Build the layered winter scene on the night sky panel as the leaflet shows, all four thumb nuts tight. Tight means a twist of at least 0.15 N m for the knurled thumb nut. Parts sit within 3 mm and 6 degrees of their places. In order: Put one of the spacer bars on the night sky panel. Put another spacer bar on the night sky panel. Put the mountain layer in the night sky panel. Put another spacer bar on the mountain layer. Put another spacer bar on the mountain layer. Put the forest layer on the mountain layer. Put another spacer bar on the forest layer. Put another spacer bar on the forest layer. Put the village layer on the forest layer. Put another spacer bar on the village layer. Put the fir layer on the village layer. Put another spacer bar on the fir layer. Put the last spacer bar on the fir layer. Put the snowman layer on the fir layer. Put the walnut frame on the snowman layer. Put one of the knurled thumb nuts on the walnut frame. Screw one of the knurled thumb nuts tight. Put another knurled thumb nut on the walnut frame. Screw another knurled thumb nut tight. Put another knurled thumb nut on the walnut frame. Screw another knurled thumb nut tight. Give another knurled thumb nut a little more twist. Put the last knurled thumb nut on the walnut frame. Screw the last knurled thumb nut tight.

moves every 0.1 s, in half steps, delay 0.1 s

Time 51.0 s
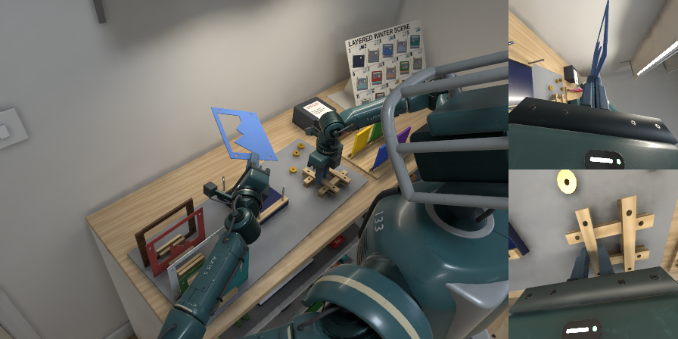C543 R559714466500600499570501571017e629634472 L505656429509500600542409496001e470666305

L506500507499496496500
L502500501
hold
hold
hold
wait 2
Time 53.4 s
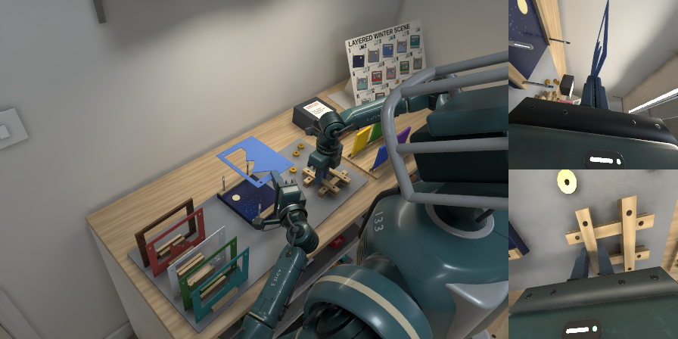C543 R559714466500600499570501571017e629635472 L519680436473501596501400501001e500702321

L499562496501498498500e522514472
L500554498e521512478
L501544498e517510485
L500530500
L500518500
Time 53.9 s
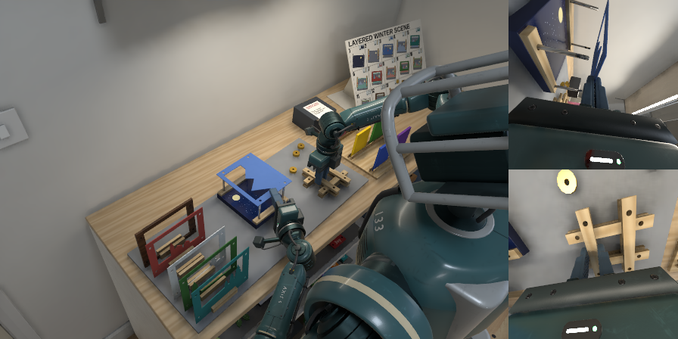C543 R559714466500600499570501571017e629634472 L519695435472500596500400500001e507706314

L500510500
L500506500
hold
hold
L500500500
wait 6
R500484500
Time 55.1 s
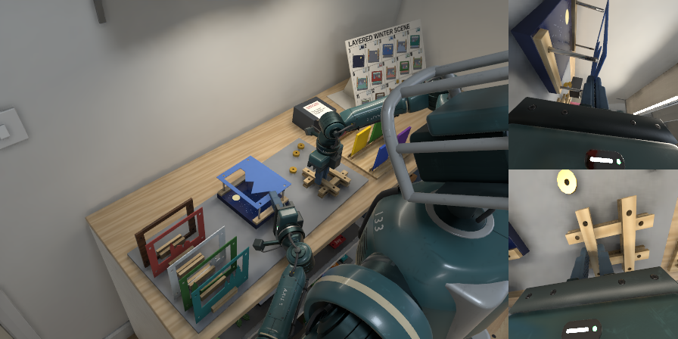C543 R559714466500600499570501571017e629634472 L519697435472500596500400500001e508707313

R500464500
R498444499500504500500
R492436500500510500500
R482446500500520500500
R473460501500528500500
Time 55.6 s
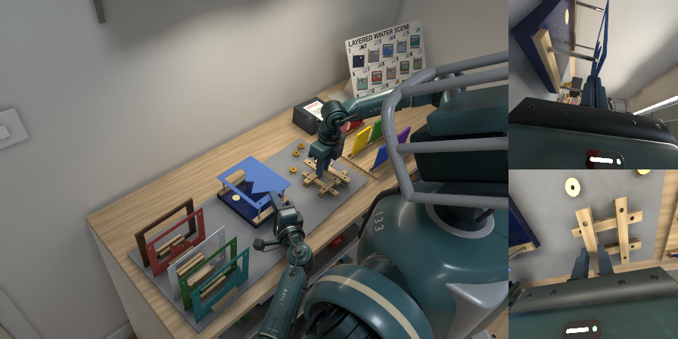C543 R558703466499600499573501569017e631631472 L519697435472500596500400500001e508707313

R471470501500532500500
R473474499500532500500
R473476499500532500500
R471476499500532500500
R471476501500532500500
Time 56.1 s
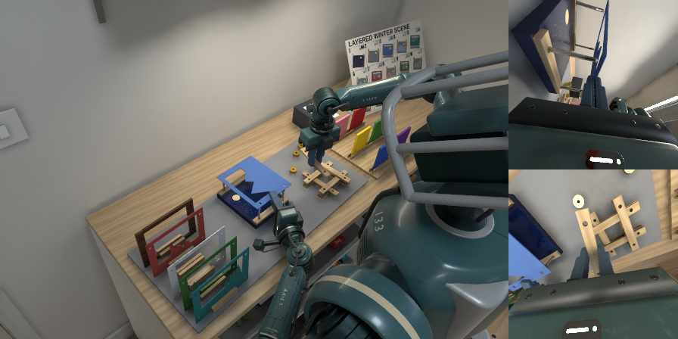C543 R551694465499600500590501545017e625628472 L519697435472500596500400500001e508707313

R473478501500532500500e473482499
R471480499500532500500
R467482494500532500500
R465486490500532500500
R460488489500532500500
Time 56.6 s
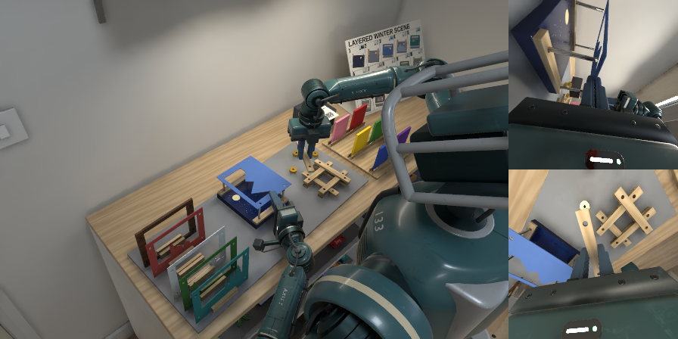C543 R542688465500600500599500515017e616624472 L519697435472500596500400500001e508707313

R457494486500532500500
R454498481500532502500
R450500480500530502500
R448500480500532500500
R449500478500532500500
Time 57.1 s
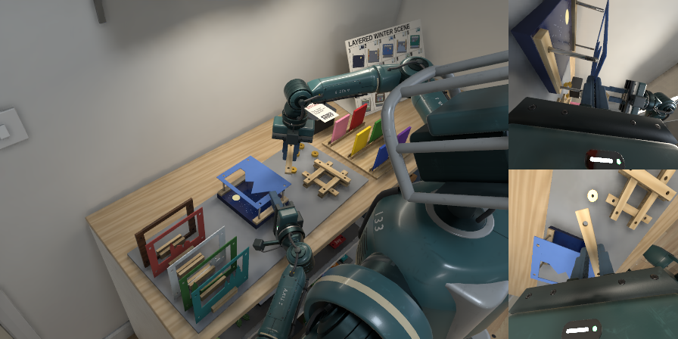C543 R530687460499600500599501484017e604623470 L519697435472500596500400500001e508707313

R451500477500532502500
R451502477500532502500
R449502476500532500500e445494479
R449502476500530500500
R449500478500530500500
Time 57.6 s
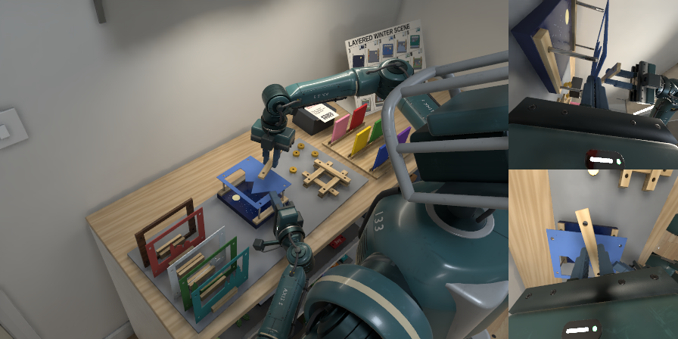C543 R516687454500600500589500454017e589622465 L519697435472500596500400500001e508707313

R451502479500530500500
R454502481500528502500
R463500484500522502500
R474500488500516500500
R488500493500510500500
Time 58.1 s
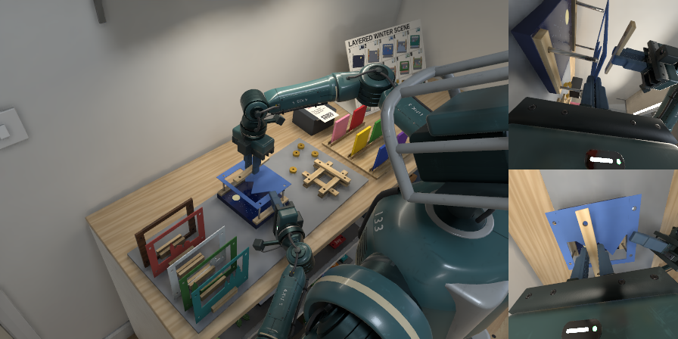C543 R503688448500600500574500432017e577623459 L519697435472500596500400500001e508707313

R498500499
hold
hold
hold
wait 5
L498500500502500500500
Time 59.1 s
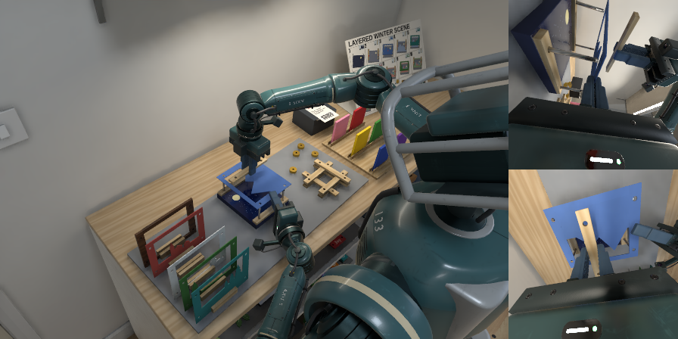C543 R501688447500600500571500429017e575623458 L519697435472500596500400500001e508707313

L499500502
hold
L500502500
L500504500
L500504500
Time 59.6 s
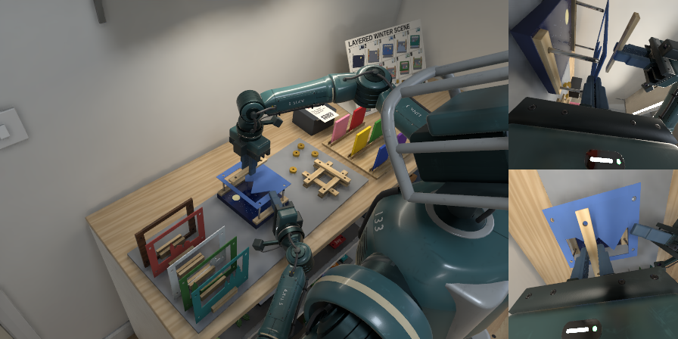C543 R501688447500600500571500429017e575623458 L518697436472500596500400500001e508707313

L500504500
L500506500
L500506500
L500504500
L500502500
